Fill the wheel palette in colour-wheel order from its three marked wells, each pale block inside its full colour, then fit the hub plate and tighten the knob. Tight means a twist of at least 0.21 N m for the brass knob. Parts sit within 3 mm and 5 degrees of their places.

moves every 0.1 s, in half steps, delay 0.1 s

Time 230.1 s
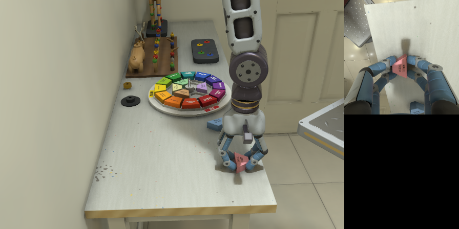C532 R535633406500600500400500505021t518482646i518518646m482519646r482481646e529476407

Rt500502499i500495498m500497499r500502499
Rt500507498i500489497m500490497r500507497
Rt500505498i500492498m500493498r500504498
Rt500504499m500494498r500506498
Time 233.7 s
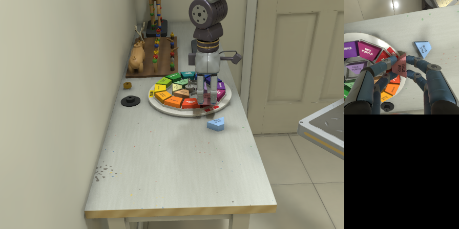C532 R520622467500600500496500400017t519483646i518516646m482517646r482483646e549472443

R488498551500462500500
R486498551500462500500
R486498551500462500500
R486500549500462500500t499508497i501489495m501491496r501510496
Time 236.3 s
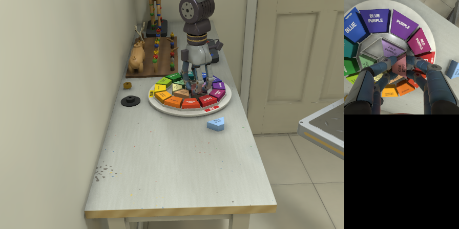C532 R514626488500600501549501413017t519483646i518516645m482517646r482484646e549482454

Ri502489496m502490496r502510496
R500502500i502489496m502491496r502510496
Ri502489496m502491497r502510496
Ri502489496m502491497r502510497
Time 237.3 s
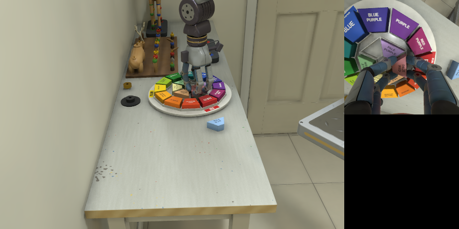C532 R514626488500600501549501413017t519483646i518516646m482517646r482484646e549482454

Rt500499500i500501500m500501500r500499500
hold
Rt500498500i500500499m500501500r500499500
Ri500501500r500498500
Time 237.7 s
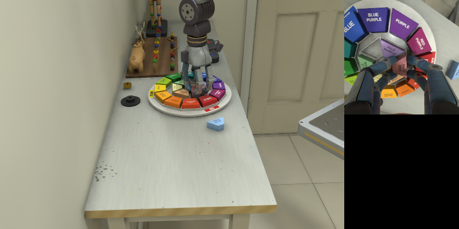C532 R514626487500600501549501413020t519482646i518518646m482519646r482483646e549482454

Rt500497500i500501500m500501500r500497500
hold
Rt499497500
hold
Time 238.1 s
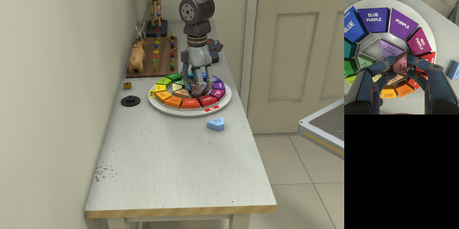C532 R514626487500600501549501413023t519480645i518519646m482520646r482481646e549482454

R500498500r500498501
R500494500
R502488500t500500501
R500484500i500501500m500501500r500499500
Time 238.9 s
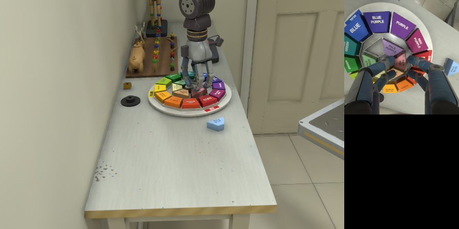C532 R514621487500600501549501413026t518479646i518521646m482521646r482479646e550478452

hold
hold
hold
R495498508t500496500i500505500m500504500r500495500
R489500515t500492500i500508500m500508500r500492500
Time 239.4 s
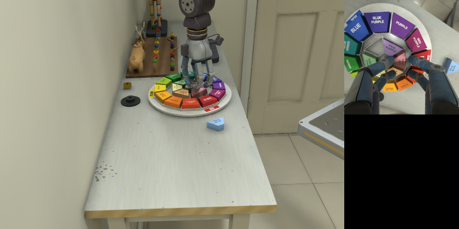C532 R514621488500600501549501413029t518477646i518523646m482523646r482478646e550478452

R488504521r500492500
R488508523
R488510523r500498500
R490512519
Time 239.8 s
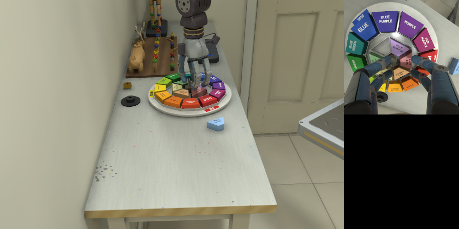C532 R511622492500600500549500413043t518470646i518529646m482529646r482470646e549482454

R495512512
R498512506
R500510500
R498508500
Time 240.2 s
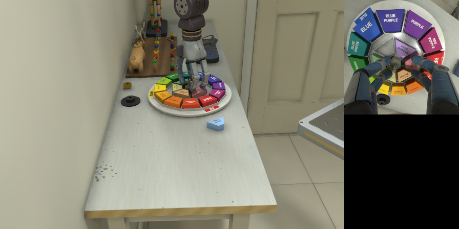C532 R511624494500600500549500413043t518470646i518529646m482530646r482470646e549484455

R498508500i500501501
R498510498
R498510496m500500501
R498512496i500501502
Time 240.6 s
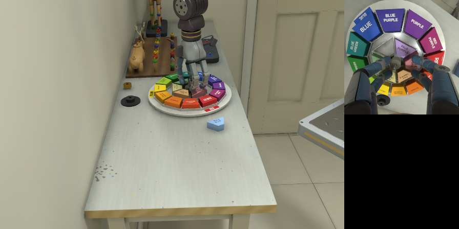C532 R510624494501600500549500413043t518470646i518529645m482530646r482470646e548484455

R498512496500500502500
R498506496i500500501
hold
R498504498
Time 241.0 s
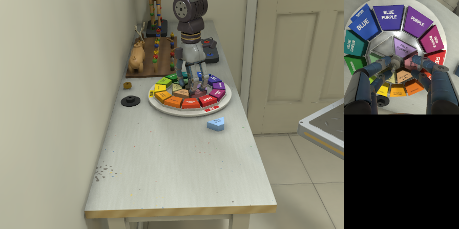C532 R510626493500600500549500413044t518470646i518530647m482529647r482470646e548485456

hold
Rm500501500
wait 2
R500496500i500499500
R500484500
R500466498
R502454494
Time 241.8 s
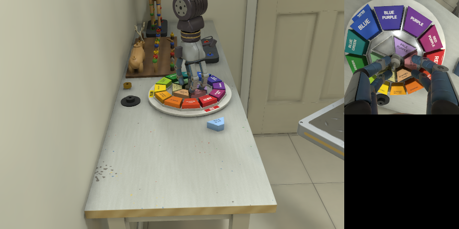C532 R510623493500600500549500413044t518470646i518530647m482530647r482470646e549483454

R508462477
R516476456500502500500i500501500
R525490434500504500500
R531494419500504500500
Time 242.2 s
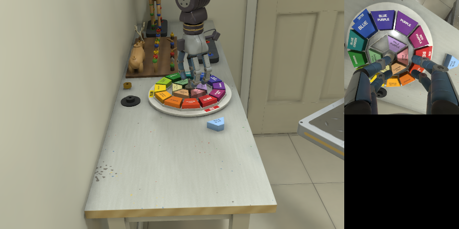C532 R513617485500600501547501412044t518470646i518530647m482530647r482470646e551475449

R535498409500504500500
R536500405
R534502403498504498500
R534502405498504498500
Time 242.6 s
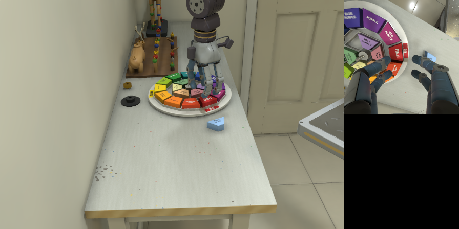C532 R520617465500600501545501411044t518470646i518530647m482530647r482470646e551468441

R531504415500504500500
R526510428
R518522450498502500500
R511530469
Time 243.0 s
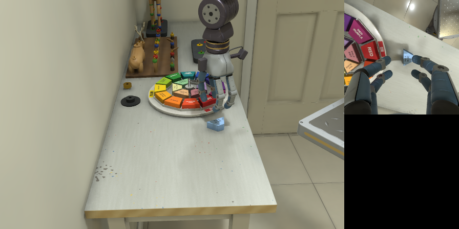C532 R526619450500600501543501410044t518470646i518530647m482530647r482470646e549466435

R507536485
R502536494
R500528500
R500516500
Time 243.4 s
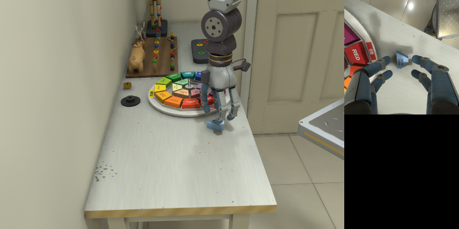C532 R527626448500600500543500410044t518470646i518530647m482530647r482470646e545471436

R500506500
R500504500
hold
hold
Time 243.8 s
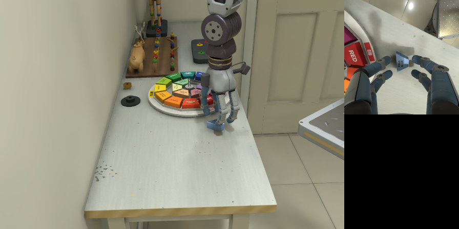C532 R527627448500600500543500410044t518470646i518530647m482530647r482470646e544472437

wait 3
R500504500
R500508500500502500500
R500512500
R498514500500502500500
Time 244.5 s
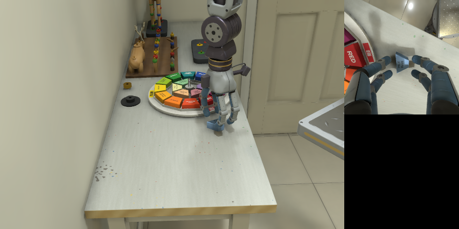C532 R527628448500600500542500409044t518470646i518530647m482530647r482470646e543473437

R498518500
R500520500
R502516500
R500508500
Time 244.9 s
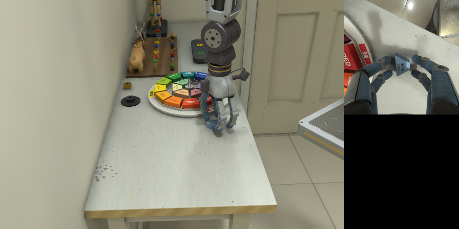C532 R527632448500600500542500409044t518470646i518530647m482530647r482470646e541476439

R500504500
hold
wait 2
Rt500503500i500496500m500496500r500503500
Rt500507500i500492500m500493500r500507500
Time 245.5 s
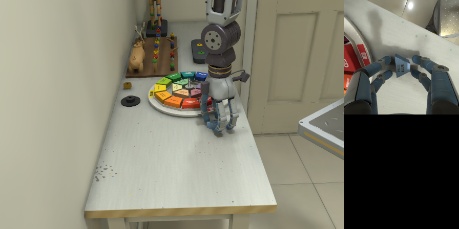C532 R527633448500600500542500409043t518471646i518530647m482530647r482471646e541477439

Rt500510500i500489500m500490500r500510500
Rt500510500i500489500m500489500r500511500
Rt500502500i500495499m500495499r500504499
Rt500504499i500493498m500493498r500506498
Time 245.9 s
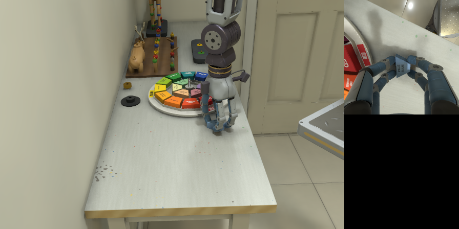C532 R527633448500600500542500409022t518481647i518519647m482519647r482481647e541477439

Rt500505499i500493498m500493498r500506498
Rt500505499
hold
hold
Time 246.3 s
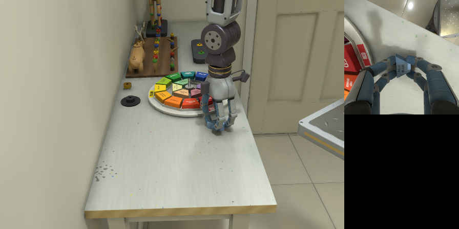C532 R527633448500600500542500409019t518482646i518517646m482518646r482482646e541477439

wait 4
R500494500
R500484500
R502468500
R502454500
R500446506500504500500
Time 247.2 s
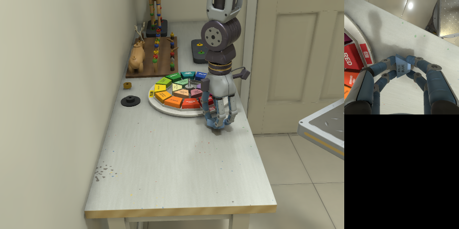C532 R527628448500600500542500409019t518482646i518517646m482518646r482482646e544472437

R495446516500508500500
R493456535500516500500
R488470553500524500500
R484486574500532498500
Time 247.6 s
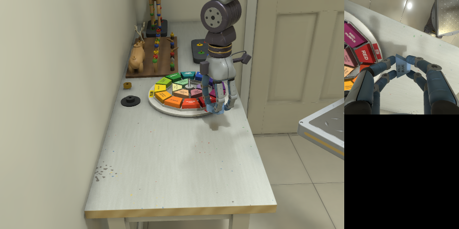C532 R526618453500600500534500406019t518482646i518517646m482518646r482482646e551465437

R481496586500538498500
R481500590500540500500
R481500588500540500500
R481496586502540500500
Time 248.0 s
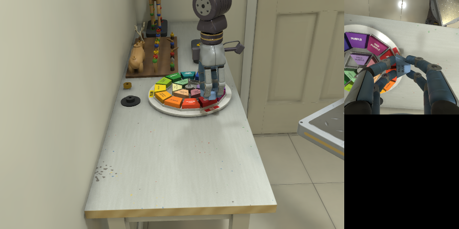C532 R522617470500600500508500400019t518482646i518517646m482518646r482482646e553469445

R481496584502540500500
R481496584500540500500
R481502586500540500500
R481500586502540502500
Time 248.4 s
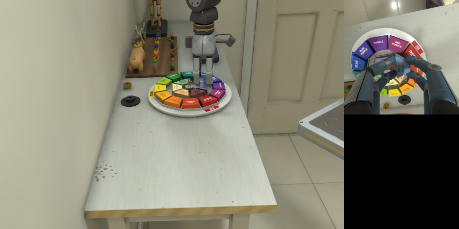C532 R518616488500600499479500402019t518482646i518517646m482518646r482482646e554475453

R482500580502538502500
R485508567500530500500
R488518551500524500500
R494528531500514500500
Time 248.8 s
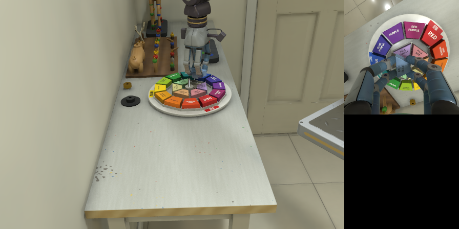C532 R515618504500600499455500411019t518482646i518517646m482517646r482482646e554483459

R497536514502506500500
R500532506
R500522500
hold
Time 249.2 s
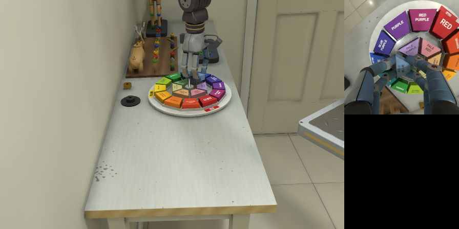C532 R514624507500600500451500413019t518482646i518517646m482517646r482482646e552488462

R500504500
hold
hold
R498500500
hold
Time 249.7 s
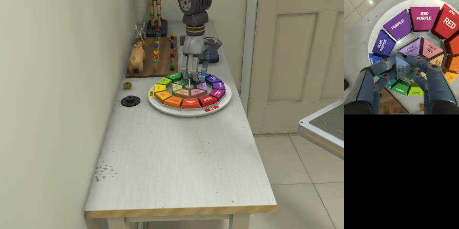C532 R514625507500600500451500413019t518482646i518517646m482517646r482482646e552488462

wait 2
R500502500
R500504500498500500500
R500506500
R500506500
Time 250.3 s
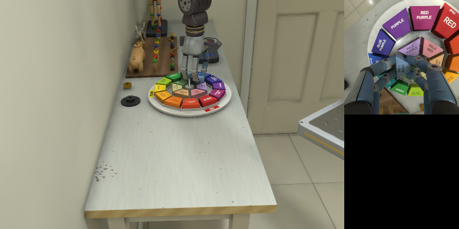C532 R514625507500600500451500413019t518482646i518517646m482517646r482482646e552489462

R500504500
R500504500
hold
hold
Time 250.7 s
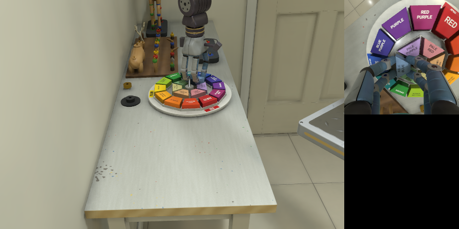C532 R514626507500600499451500413019t518482646i518517646m482517646r482481646e552489462

hold
Rt500498500i500501500m500501500r500499500
hold
Rr500499500
Rt500498500i500501500m500501500r500499500
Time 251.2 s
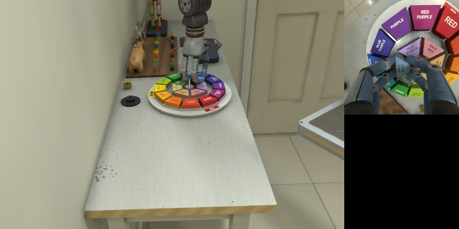C532 R514626507500600499451499413021t518479647i518517646m482518646r482480646e552489463

Rr500499500
Rt500499500i500502500m500502500r500499500
hold
Ri500503501m500503501r500499500
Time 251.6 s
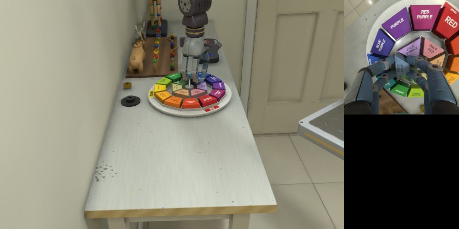C532 R514626507500600499451500413023t518478647i518517646m482518645r482479646e552489463

Ri500503501m500503501
Rr500498500
Ri500503501m500503501
Ri500503501m500503501
Ri500503501m500503501
R500496500m500503501
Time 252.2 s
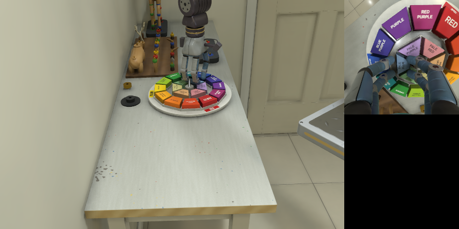C532 R514626507500600500451500413024t518478647i518518646m482519646r482477646e552489463

R500488500i500503501
R500478500i500503501m500503501
R500474500i500502500m500502500
R500474500m500501500r500499500
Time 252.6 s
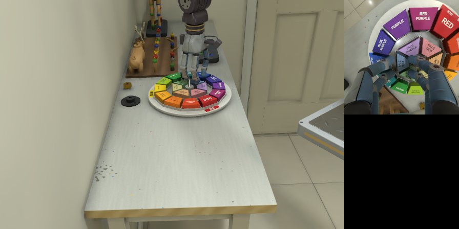C532 R514622507500600500451500413028t518478647i518522647m482522647r482477646e553487461

R500476500t500499500
R500486500
hold
hold
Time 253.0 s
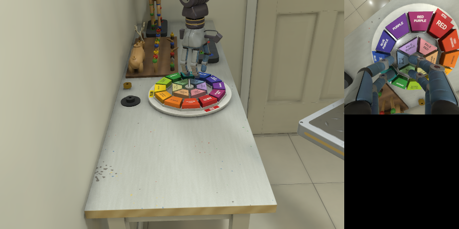C532 R514619507500600500451500413029t518477647i518522647m482523647r482476646e554485461

hold
R500496500t500498500i500502500m500502500
R498494500t500495500i500506500m500506500r500496500
R492494499500496500500t500492500i500509500m500509500r500493500
R486496495500490500500t500490500i500511500m500511500r500490500
R473498488500482500500t500489500i500511500m500511500r500489500
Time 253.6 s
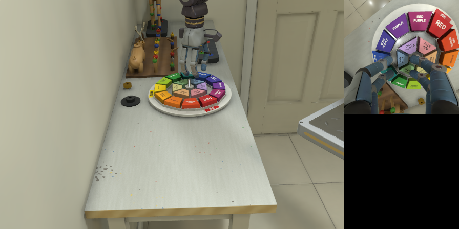C532 R513618506500600500453500412042t518471647i518529647m482529647r482471646e553484460

R458500483500474500500t500489500i500512500m500511500r500488500
R446502476500466500500t500492500i500509500m500509500r500491500
R442504475500462500500
R438506473500460500500t500498500
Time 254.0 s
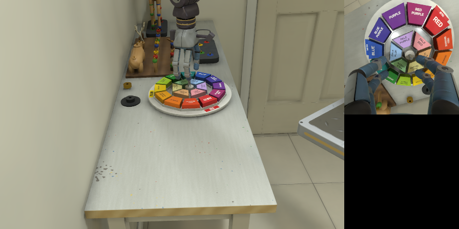C532 R504618503500600500472500404067t518458647i518541647m482541647r482459647e548487457

R436506475500460502500
R438506475500460502500
R438506473500460500500
R438504473500460500500
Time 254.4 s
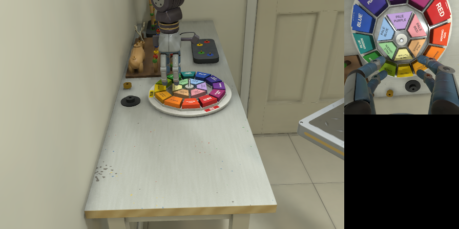C532 R491620497500600500500500400069t518457647i518542647m482543647r482458646e541491453

R438504473500460500500
R438504473500460500500
R438504473500460502500
R438506473500460502500
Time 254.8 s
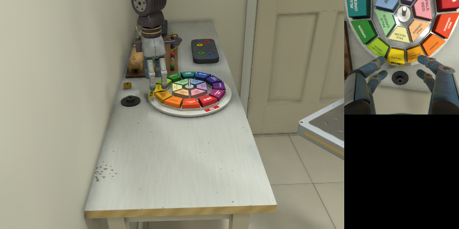C532 R478620491501600500529500404069t518457647i518543647m482543647r482458646e534497448

R440504477500462502500
R446508478500466500500
R456510484500472500500
R471522488500482500500
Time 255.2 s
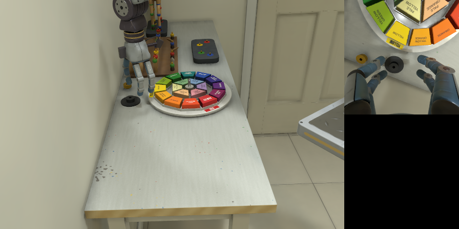C532 R466622487500600500553500415069t518457647i518543647m482543647r482458646e529503445

R484530495500490502500
R492532497
R498524498
R500512500
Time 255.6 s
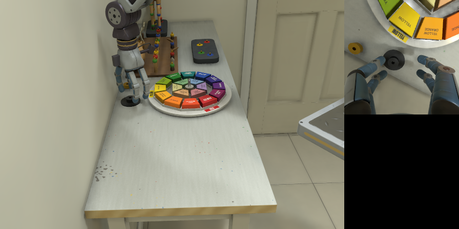C532 R463627485500600500559500419069t518457647i518543647m482543647r482458646e527509445

R500504500
hold
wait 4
R500506500
R500510500
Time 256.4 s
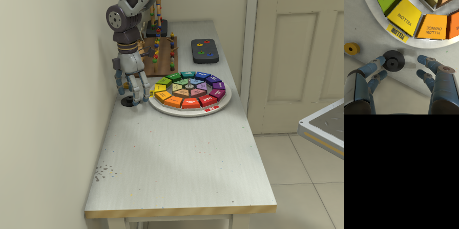C532 R463629485499600500559500419069t518457647i518543647m482543647r482458646e527509445

R500516500
R500516498
R498516498
R498510498
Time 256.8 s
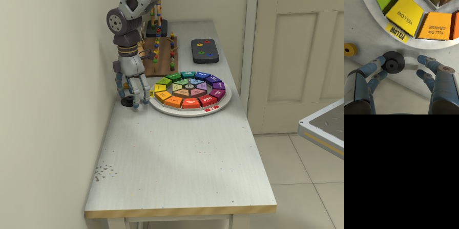C532 R463632485500600500559500419069t518457647i518543647m482543647r482458646e526511445

R500506500
hold
hold
hold
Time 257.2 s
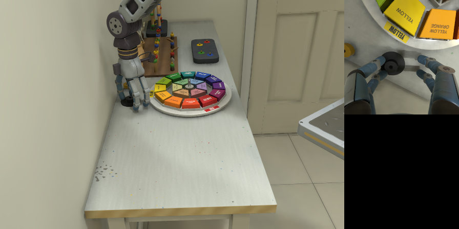C532 R463633485500600500559500419069t518457647i518542647m482543647r482458646e526512445

Rt500503500i500497500m500497500r500504500
Rt500507500i500493500m500493500r500507500
Rt500510500i500490500m500490500r500510500
Rt500511500i500489500m500489500r500511500
Rt500511500i500488500m500488500r500512500
Rt500511500i500488500m500488500r500512500
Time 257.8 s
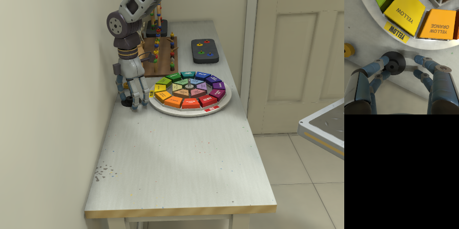C532 R463633485500600500559500419047t518469647i518532647m482532647r482468647e526512445

Rt500511500i500488500m500488500r500512500
Rt500503499i500497499m500497499r500503499
Rt500506498i500492498m500492498r500508498
Rt500503500i500498500m500497500r500502500
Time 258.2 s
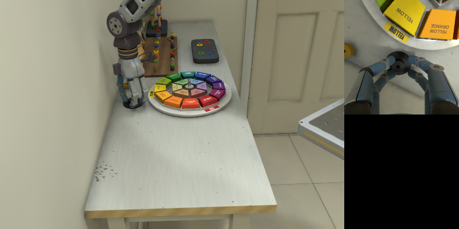C532 R463633485500600500559500419026t518479646i518521646m482521646r482479646e526512445

Rt500500501i500499500m500499500r500500501
Rt500503499i500495499m500495499r500505499
Rt500501500i500498500m500499500r500502500
Rt500503499i500497499m500497499r500503499
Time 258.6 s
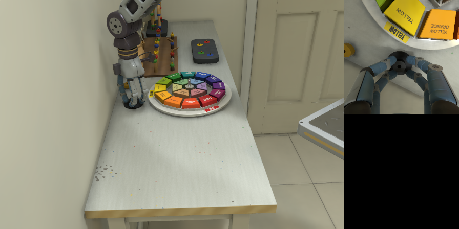C532 R463633485500600500559500419017t518483646i518516645m482516646r482484646e526512445

R500502500t500499501i500501501m500501501r500499501
Rt500501500i500499500m500499500r500501500
R500502500t500504499i500494498m500494498r500506498
R500502500t500501500i500499500m500499500r500501500
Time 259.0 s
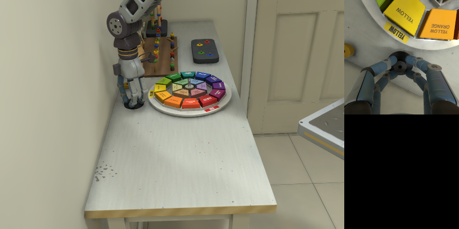C532 R463633485500600500559500419014t518484646i518515645m482515645r482485646e526512446

Rt500499501i500502501m500502501r500498501
Ri500504502
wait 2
Rt500504500i500497500m500497500r500503500
Rt500505500i500495500m500496500r500505500
